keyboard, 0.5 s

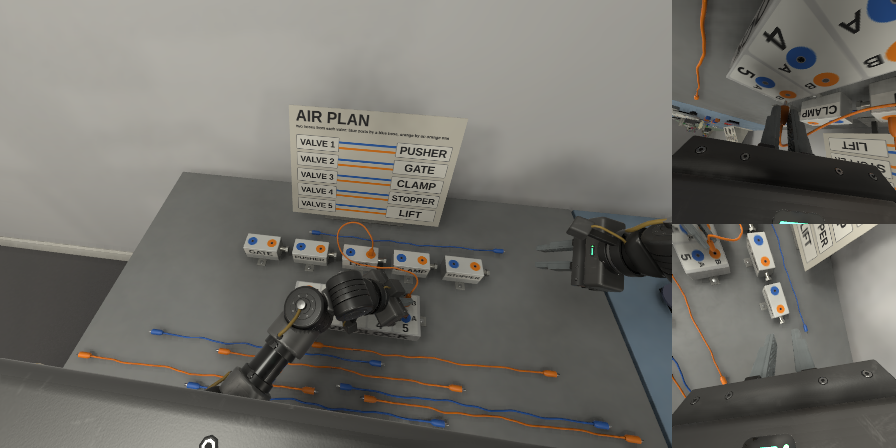R 400 508 295, -22 86 45, 21 -41 89, 22. L 160 674 282, 65 71 27, -38 0 92, 11. Base. Camera 752, 0 81 59, 100 0 0

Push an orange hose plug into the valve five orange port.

L> f8 w1 x11
